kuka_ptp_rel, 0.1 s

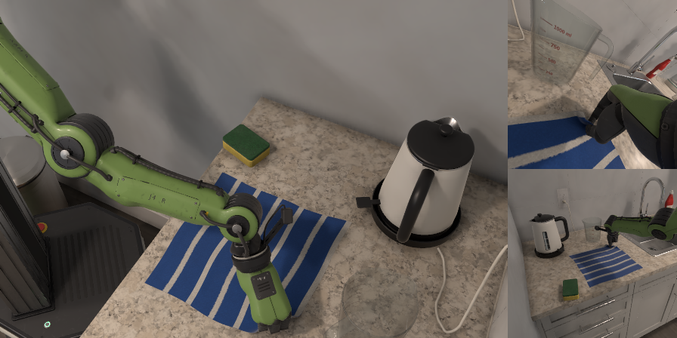R joints 32 40 37 -58 69, 483 -651 13, 4 0 -100, 6 -100 1, 0, tips 16 39 122, 17 54 123, 7 44 65, -10 41 57. Torso joints 860. Camera 327 -1035 951, 18 60 -78, 96 -29 0

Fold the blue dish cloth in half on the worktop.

PTP_REL {A1 0.05, A2 -0.07, A3 -0.16, A4 0.12, A5 -0.01}
SET_thumb({thumb_x 0.8, thumb_y 2.0, thumb_z 0.0})
SET_middle({middle_x 0.0, middle_y 0.1, middle_z -0.9})
SET_ring({ring_x 0.0, ring_y 2.5, ring_z -1.7})
